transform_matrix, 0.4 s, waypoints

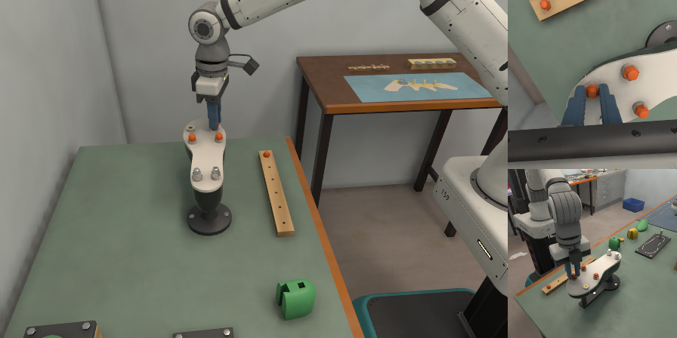R 672 -233 938, -1 -1 -100, 25 97 -1, 17. Camera 666 557 1404, -9 -79 -61, -100 9 2
matrix: -0.968 0.251 -0.007 0.672 0.251 0.968 -0.010 -0.233 0.004 -0.012 -1.000 0.938; gripper: 0.017

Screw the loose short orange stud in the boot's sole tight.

matrix: -0.339 0.941 -0.011 0.672 0.941 0.339 -0.005 -0.233 -0.001 -0.012 -1.000 0.938; gripper: 0.000
